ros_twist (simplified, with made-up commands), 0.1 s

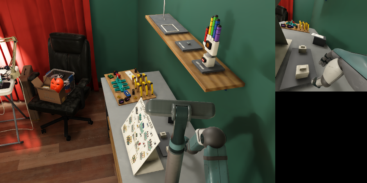R 353 533 61, -15 38 -91, 84 53 8, 50, tips 15 13 124, 21 77 125, 4 79 125. Base. Camera -463 -195 1258, 46 67 -58, 83 -56 0

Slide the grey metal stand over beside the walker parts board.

twist: {linear: {x: -0.056, y: -0.033, z: -0.004}, angular: {x: 0.32, y: 0.12, z: -0.18}}
gripper: {position: 0.042}
thumb: {thumb_x: 0.000, thumb_y: 0.010, thumb_z: 0.000}
index: {index_x: 0.000, index_y: -0.015, index_z: 0.000}
middle: {middle_x: 0.000, middle_y: -0.016, middle_z: 0.000}
cmd_vel: {linear: {x: 0.000, y: 0.000}, angular: {z: 0.00}}
